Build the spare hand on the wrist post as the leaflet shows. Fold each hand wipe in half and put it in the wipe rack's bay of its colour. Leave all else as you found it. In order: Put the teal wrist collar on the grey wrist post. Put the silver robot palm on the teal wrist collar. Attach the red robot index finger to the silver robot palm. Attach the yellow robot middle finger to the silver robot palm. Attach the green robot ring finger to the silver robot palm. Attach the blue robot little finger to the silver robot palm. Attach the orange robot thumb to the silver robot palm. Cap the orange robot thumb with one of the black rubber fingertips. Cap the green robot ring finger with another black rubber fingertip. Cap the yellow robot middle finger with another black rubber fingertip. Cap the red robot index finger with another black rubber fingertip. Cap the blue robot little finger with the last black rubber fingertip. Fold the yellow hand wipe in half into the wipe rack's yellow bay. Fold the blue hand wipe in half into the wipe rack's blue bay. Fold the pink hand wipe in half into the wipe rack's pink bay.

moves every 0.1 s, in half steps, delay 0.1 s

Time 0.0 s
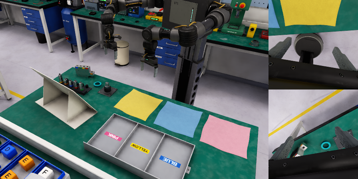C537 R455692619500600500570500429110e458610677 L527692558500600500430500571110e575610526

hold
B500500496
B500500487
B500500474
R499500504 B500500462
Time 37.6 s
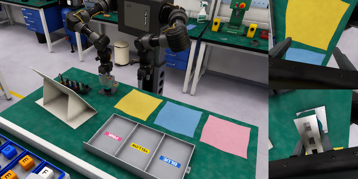C537 R452709561500600500547500588034e403611583 L517691524500600500547500588110e552597481

R498504502
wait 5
R498502502
R498500502
R498498502
R500496500
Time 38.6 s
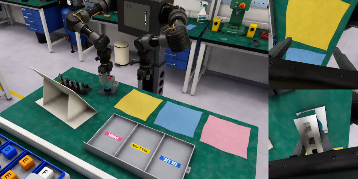C537 R452709561501600500547500588034e403611583 L517691523500600500547500588110e552597481

hold
hold
hold
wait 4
R500492502
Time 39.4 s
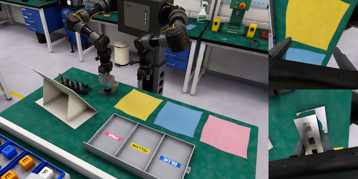C537 R452709561500600500547500588034e403611583 L517691523500600500547500588110e552597481

R500486502
R498478502
R498472500
R500468502
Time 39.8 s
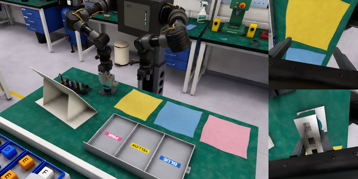C537 R452705561501600500547500588034e403608583 L517692523500600500547500588110e552597481

R500472502
R500482502
hold
hold
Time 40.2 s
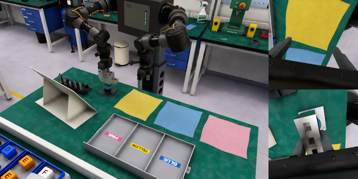C537 R452701561500600500547500588034e402605583 L517691523500600500547500588110e552597481

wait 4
R500500500
R500504500
R502506500
R502508500
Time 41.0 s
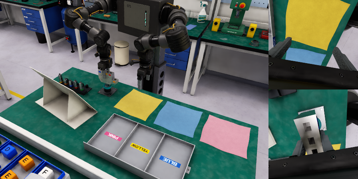C537 R452702561500600500547500588034e403606583 L517692523500600500547500588110e552597481

R500508502
R500508502
R500508502
R500508502
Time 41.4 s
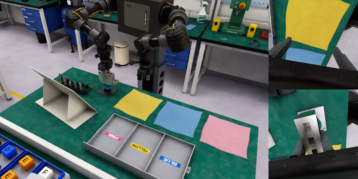C537 R452704561500600500547500588034e403608583 L517692523500600500547500588110e552597481

R500508502
R500508502
R500506500
R500506500
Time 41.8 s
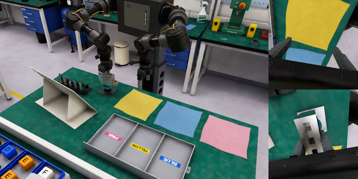C537 R452706561500600500547500588034e403610583 L517692523500600500547500588110e552597481

R500508502
R500508502
R500506500
R500504500
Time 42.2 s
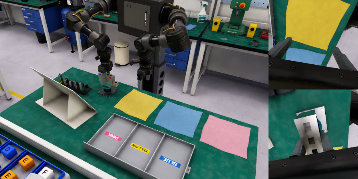C537 R452708561501600500547500588034e403611583 L517692523500600500547500588110e552597481

R500502500
R500502502
R500504502
hold
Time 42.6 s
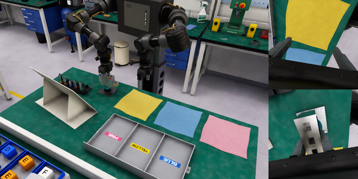C537 R452709561500600500547500588034e403612583 L517692523500600500547500588110e552597481

R500504502
R500498500
hold
hold
hold
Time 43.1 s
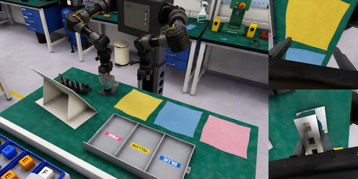C537 R452709561500600500547500588034e403612583 L517692523500600500547500588110e552597481

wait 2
R500502502
R500504502
R500506502
R500510500
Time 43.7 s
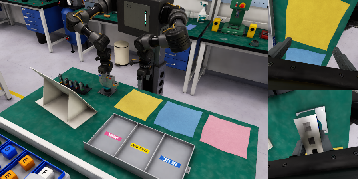C537 R452709561500600500547500588034e403612583 L517691524500600500547500588110e552597481

R500512500
R500516502
hold
hold
hold
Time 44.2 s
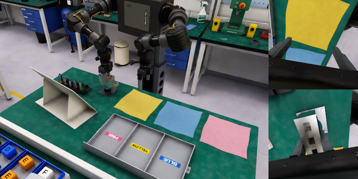C537 R452709561500600500547500588034e403612583 L517691524500600500547500588110e552597481

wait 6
R500512502
R500510502
R500506502
R500502502
R500500502
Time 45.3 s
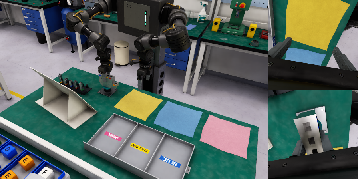C537 R452709561500600500547500588034e403612583 L517692524500600500547500588110e552597481

R500496502
hold
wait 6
R500496500
hold
